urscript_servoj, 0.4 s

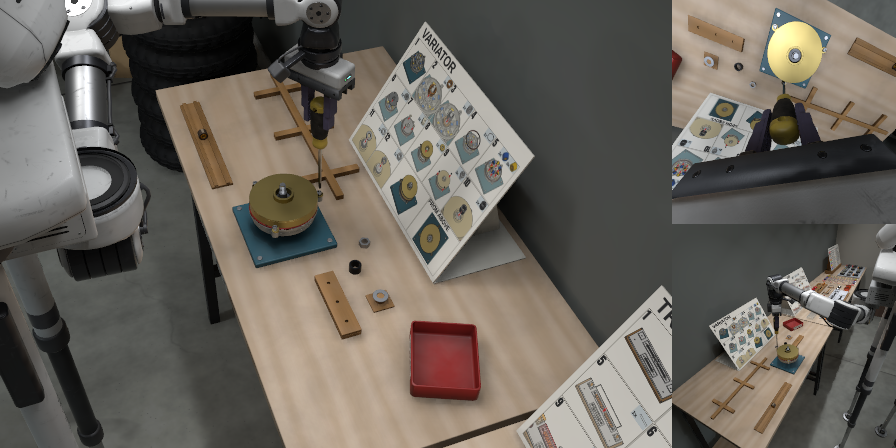R joints -86 111 80 108 67 93 -58, 638 213 1094, 0 0 -100, -55 83 0, 31. Torso joints 669. Base. Camera 248 -831 1982, 26 64 -72, 93 -36 3
servoj([-1.5018, 1.9365, 1.3884, 1.8784, 1.1629, 1.6222, -1.0093])
rq_move(183)
set_torso([0.669])
set_base([0.000, 0.000, 0.0000])

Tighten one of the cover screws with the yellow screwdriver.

servoj([-1.4905, 1.9191, 1.3844, 1.8825, 1.1808, 1.6330, -1.8578])
rq_move(255)
set_torso([0.668])
set_base([0.000, 0.000, 0.0001])
